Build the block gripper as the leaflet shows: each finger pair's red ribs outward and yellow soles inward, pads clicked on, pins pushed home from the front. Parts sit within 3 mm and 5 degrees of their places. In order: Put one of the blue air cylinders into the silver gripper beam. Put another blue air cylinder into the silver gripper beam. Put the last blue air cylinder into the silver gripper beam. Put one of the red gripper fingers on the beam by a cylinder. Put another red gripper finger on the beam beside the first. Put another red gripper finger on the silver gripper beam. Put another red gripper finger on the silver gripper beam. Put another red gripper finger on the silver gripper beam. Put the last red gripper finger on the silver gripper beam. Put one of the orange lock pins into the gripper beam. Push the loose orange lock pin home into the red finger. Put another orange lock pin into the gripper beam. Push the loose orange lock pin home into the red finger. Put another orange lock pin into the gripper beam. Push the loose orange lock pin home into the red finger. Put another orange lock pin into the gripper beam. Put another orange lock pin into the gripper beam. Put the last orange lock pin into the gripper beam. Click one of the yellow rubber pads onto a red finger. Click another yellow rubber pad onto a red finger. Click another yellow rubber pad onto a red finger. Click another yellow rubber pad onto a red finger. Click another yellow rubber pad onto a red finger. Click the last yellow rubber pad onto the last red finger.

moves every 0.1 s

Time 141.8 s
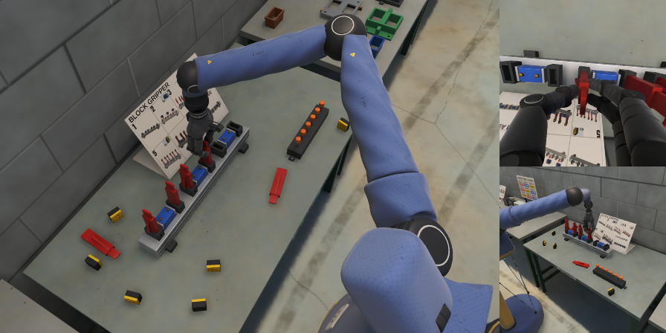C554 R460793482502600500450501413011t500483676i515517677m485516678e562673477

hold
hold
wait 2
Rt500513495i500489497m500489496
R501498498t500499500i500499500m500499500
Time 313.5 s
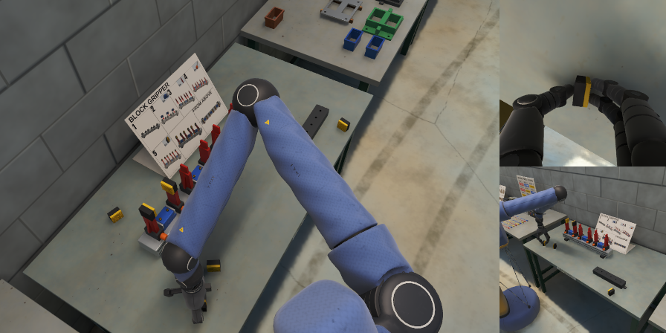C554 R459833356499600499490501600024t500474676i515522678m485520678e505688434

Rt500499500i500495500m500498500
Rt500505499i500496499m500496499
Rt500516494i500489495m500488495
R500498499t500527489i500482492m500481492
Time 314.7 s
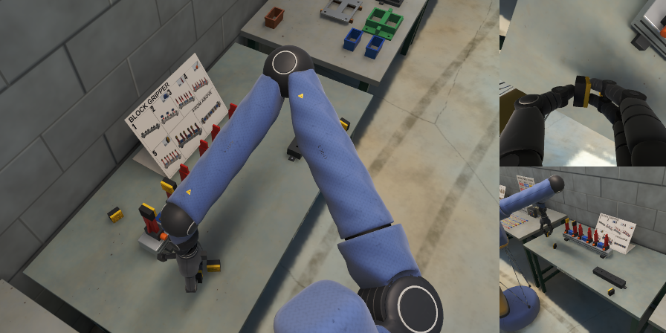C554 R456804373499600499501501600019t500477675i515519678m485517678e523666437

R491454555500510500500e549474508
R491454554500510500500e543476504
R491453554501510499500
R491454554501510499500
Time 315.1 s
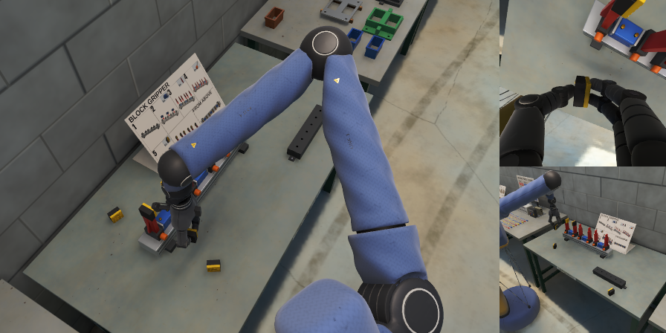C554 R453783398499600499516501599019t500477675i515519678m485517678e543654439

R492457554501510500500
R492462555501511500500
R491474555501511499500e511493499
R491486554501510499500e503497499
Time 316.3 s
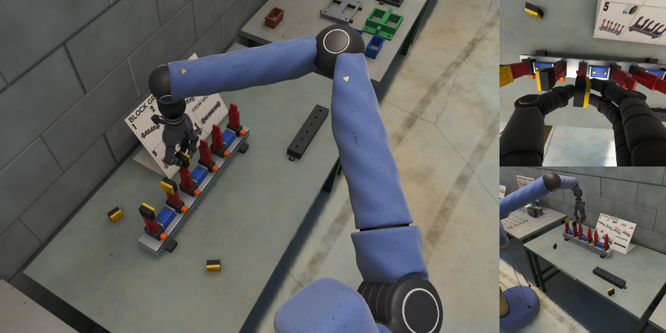C554 R446772456499600499550501586019t500477675i515519678m485517678e550654440

hold
R500498498
hold
hold
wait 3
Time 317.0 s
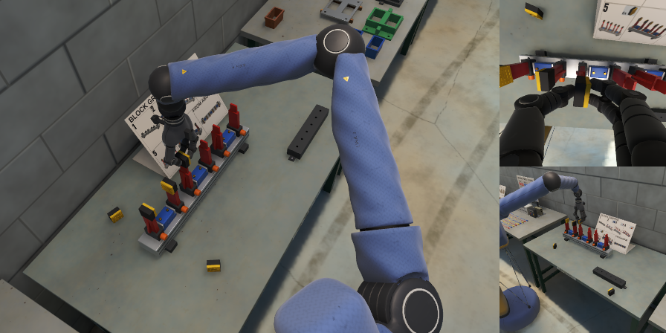C554 R445772456499600500550501586019t500477675i515519678m485517678e550654440

R499498497
hold
R500498498
hold
hold
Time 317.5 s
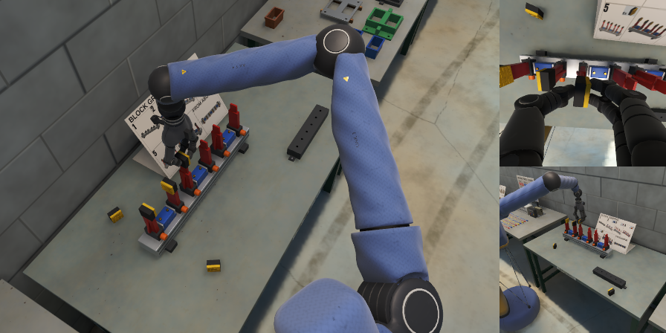C554 R445771456499600500550501586019t500477675i515519678m485517678e550654440

R500500499500499500500
R500501499500498500500
R501503500501497500500
R501504500502497500500
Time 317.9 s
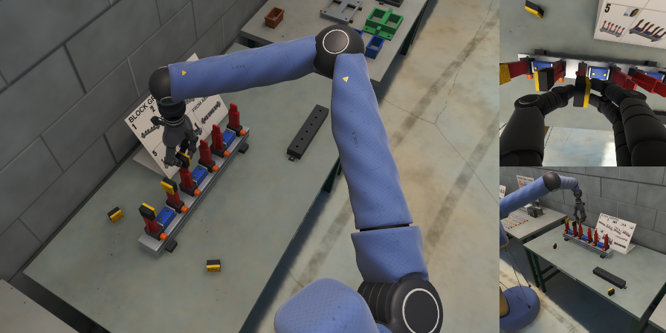C554 R445773457499600500547500588019t500477675i515519678m485517678e550654440

R501504500501497499500e495500499
R501504499
R500504499
R500504499
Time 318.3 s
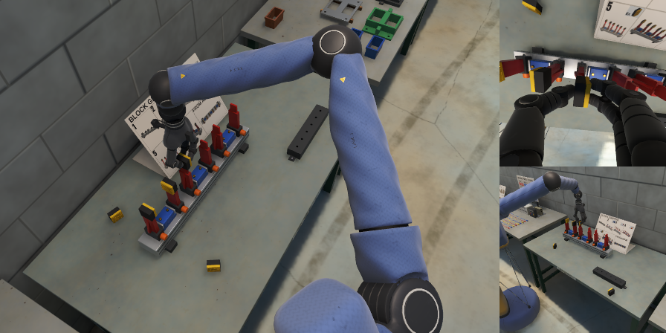C554 R446775457500600501545499589019t500477675i515519678m485518678e549654440

hold
hold
hold
R500503498
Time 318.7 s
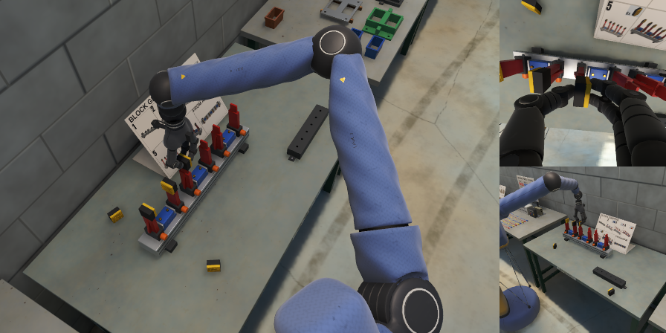C554 R446776457500600501545499589019t500477675i515520678m485518678e549655440

R500508498
R500513498
R500515499
R500514499
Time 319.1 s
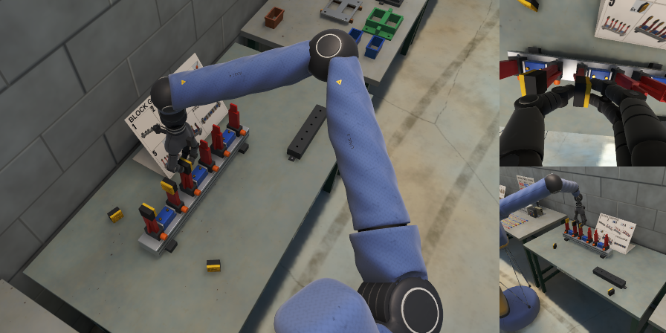C554 R446783457500600501545499589019t500477675i515520678m485518678e548658441

R500510498501500501500
hold
hold
R500503499
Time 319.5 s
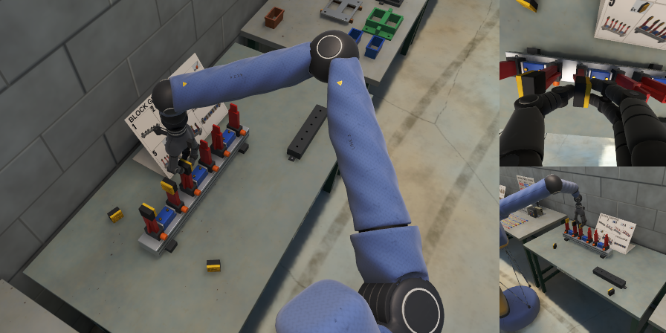C554 R446783457499600502545499589019t500477675i515520678m485518678e548659442

R500501498
R500499498
R500497498
R500496498
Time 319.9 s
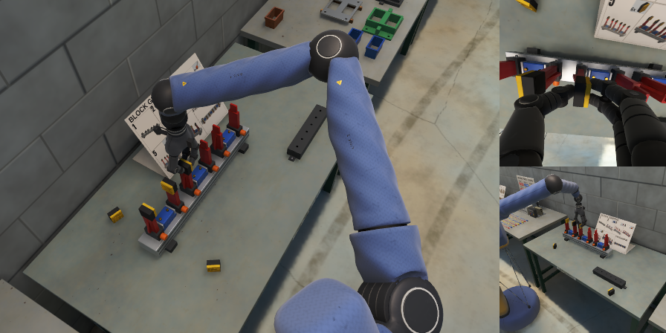C554 R446783457499600502545499589020t500477675i515520678m485518678e548659442

R500494498
hold
hold
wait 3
R500497498t500513496i500489496m500488496
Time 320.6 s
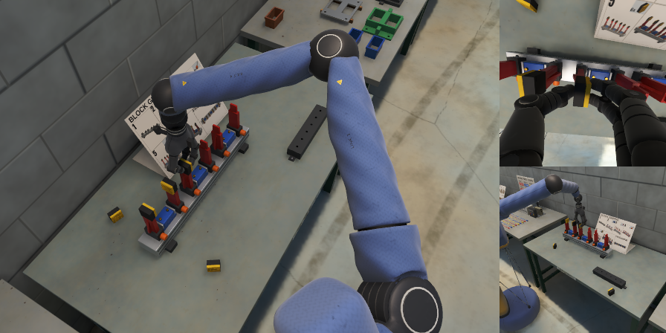C554 R446783457499600502545499589020t500477676i515520678m485518678e548659442

R500498498t500501500i500499500m500499500
Rt500499500i500501500m500501500
Rt500498500i500503500m500503500
Rt500497499i500504499m500504499
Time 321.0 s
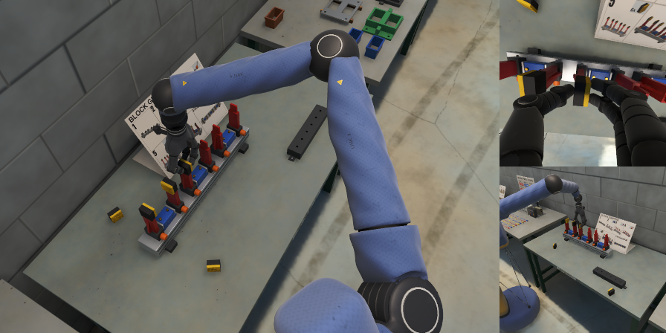C554 R446783457499600502545499589025t500474676i515522678m485521679e548659442

Rt500493499i500510499m500511499
Rt500493500i500508500
Rt500497500m500507500
Rt500500501
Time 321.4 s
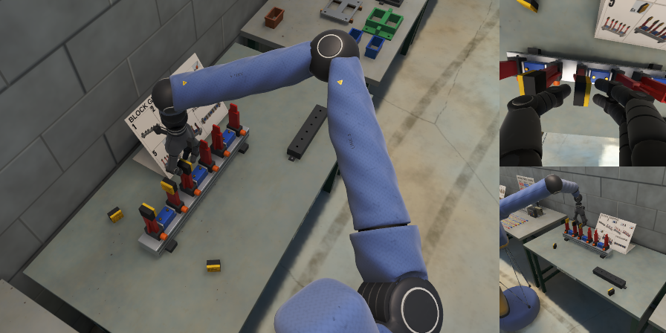C554 R446783457499600502545499589040t500468676i515530678m485530678e548659442

hold
R500498498t500495500i500505500m500506500
R500491498t500493500i500507500m500507500
R498482498500501500500t500494500
R492475496500506500500
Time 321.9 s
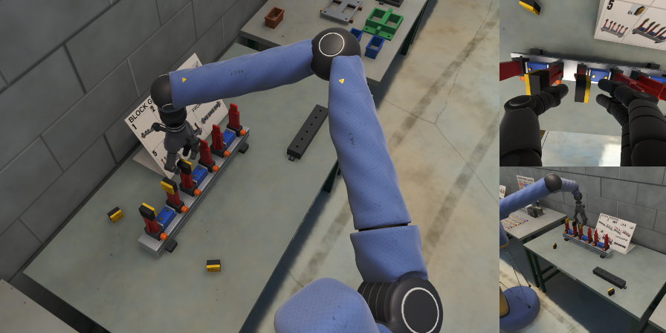C554 R445778457499600501547499588052t500462676i515536678m485537678e549657441

R483473493500514500500
R468479489500526500500
R456487487500535500500e458505491
R449493485500540500500
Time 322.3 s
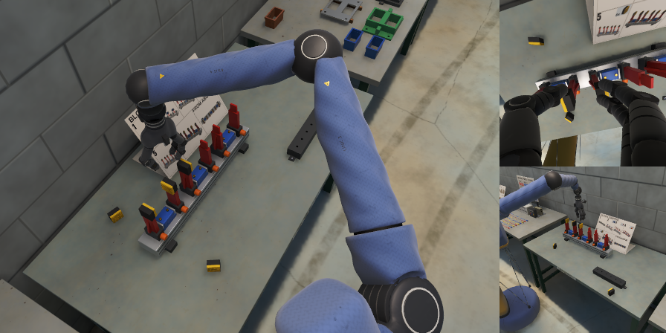C554 R429770453499600501580500560053t500462676i515537678m485537678e538656438

R448496484500542500500
R449504483501542501500
R450514483501542501500e449520485
R451526484500541501500e448521482
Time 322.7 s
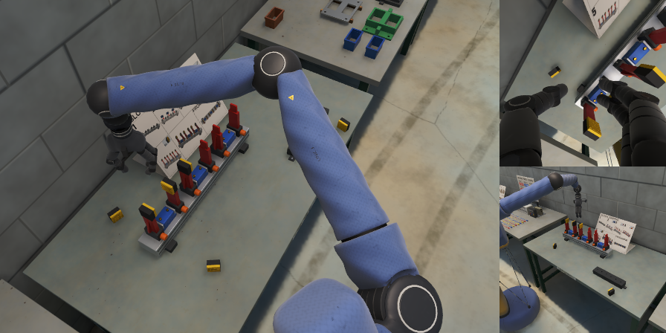C554 R406775446500600501600500499053t500462676i515537678m485537678e516663432

R450533484501541501500e447532482
R450539485501541501500e446535479
R451540485501540501500e447536475
R458539486501534501500e454540477
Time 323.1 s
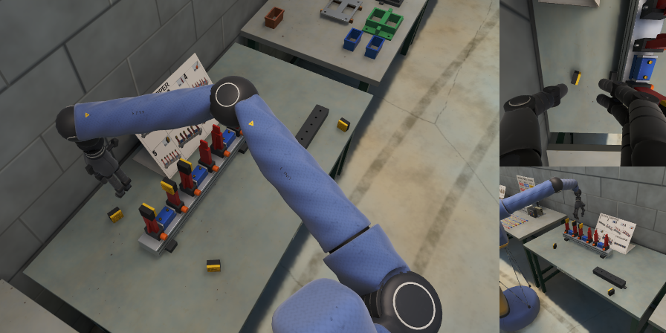C554 R384792440500600501581500442053t500462676i515537678m485537678e492676423

R469540489501526501500e465541482
R483540494501515501500
R495539498501506501500
R500539500
